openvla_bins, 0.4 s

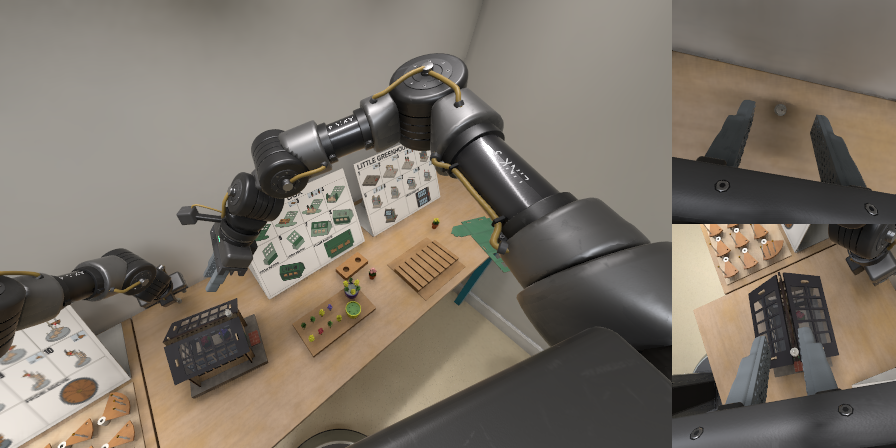R -249 110 523, -55 74 39, -43 -65 63, 26. L -505 218 808, -27 38 89, 80 -43 42, 50. Base. Head -20 46. Camera 794, 0 -70 -72

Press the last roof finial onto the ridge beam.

128 128 128 128 128 128 61 124 129 136 128 128 128 70 128 128 128 128 128
